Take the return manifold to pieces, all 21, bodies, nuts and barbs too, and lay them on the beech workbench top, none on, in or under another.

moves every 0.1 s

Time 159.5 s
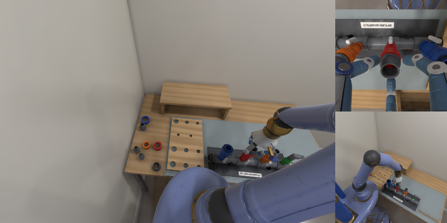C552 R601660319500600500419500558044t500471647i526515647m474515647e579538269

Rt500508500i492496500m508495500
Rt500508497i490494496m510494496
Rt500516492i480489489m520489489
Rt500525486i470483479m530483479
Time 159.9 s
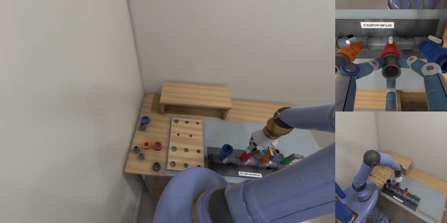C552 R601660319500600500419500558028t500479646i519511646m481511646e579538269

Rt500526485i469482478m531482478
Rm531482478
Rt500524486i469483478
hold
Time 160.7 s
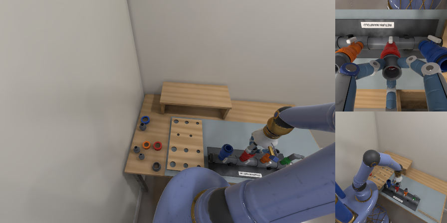C552 R601659319500600500418500558026t500481645i519510645m481512646e578537269

R500493500i468485478m530481477
R500492500
R500492499
R500494499
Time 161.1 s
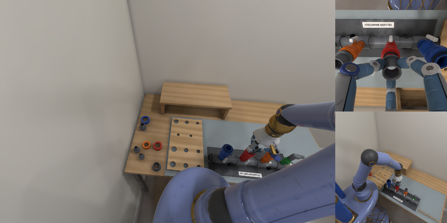C552 R601656319500600500419500558026t500481645i519510645m481511645e576536268

hold
hold
hold
R497485501
R492472503500501500500
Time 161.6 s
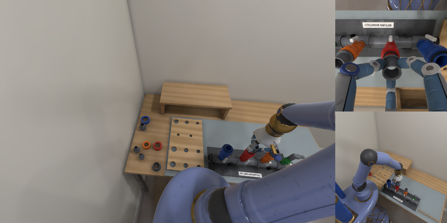C552 R601654319500600500418500558026t500481645i519510645m481511645e573535267

R476471508500503500500
R460481515500505501500
R451498519500506501500
R448512519500507501500
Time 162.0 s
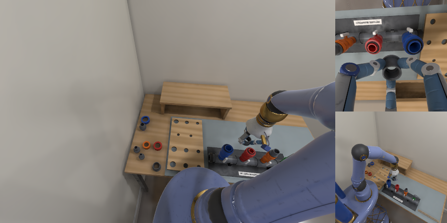C552 R590645324501600500422500562026t500481645i519510645m481511645e562531267

R448519519500507501500
R447520520501507501500
R445521520501507501500e509508524
R447521520501506501500
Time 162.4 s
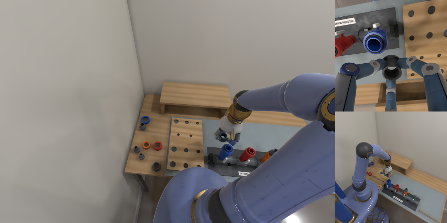C552 R565654333501600500429501571026t500481645i518510645m481511645e563533276

R447521519501506501500
R446521519500507501500i468485478m532482477
R446521519500507501500
R447521520501507501500
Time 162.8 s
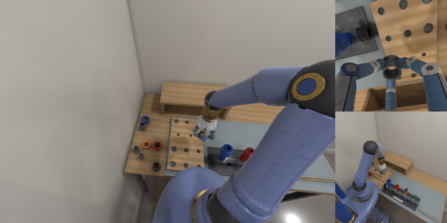C552 R546662340501600499435501576026t500481645i518510645m481511645e562539291

R447520519501507501500
R447520518501506501500
R447520518501506501500
R448521519501507501500
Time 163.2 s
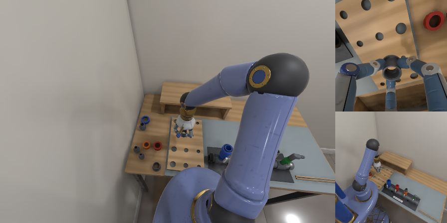C552 R524670347501600499443501582026t500481645i519510645m481511645e552546307

R449523519501507501500
R451528518501506501500e470529532
R456535516501505501500t500522488i468487478m532483477
R463541513501505501500
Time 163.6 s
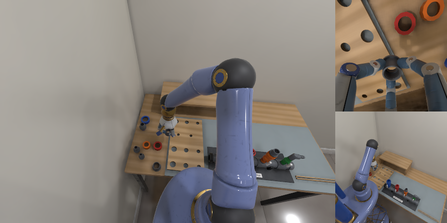C552 R502683356501600499452501587025t500481645i519510645m481511645e540558321

R474544510
R485544506501502500500
R493536503
R498525501
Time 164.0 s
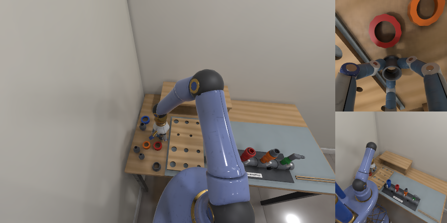C552 R494701358501600499455501589025t500481645i518510645m480511645e529572329

R501513500
hold
hold
Ri467488479m533483476
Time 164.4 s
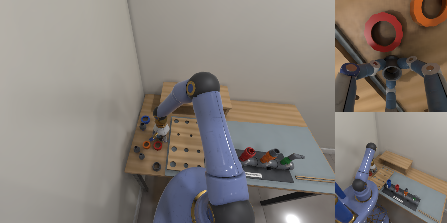C552 R494704359501600500455500589025t500481645i518510645m480511645e528574330

Rt500517492i475489486m526487484
Rt500506498i491496496m510495496
Rt500499500i501500500m500500501
Rt500499500i501501500m499500500
Rt500499500i501501500m499501500
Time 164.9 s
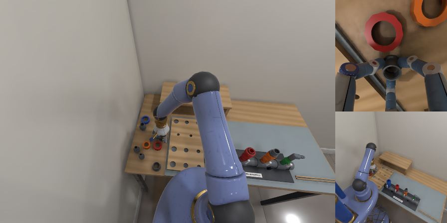C552 R494704359501600500455500589030t500478646i521511646m478512646e528573330

Rt500498499m498501499
Rt500496500i502502500m497502500
Ri503502500m497502500
Ri502502500m498501500
R500500500t500497500i502502500m499501500
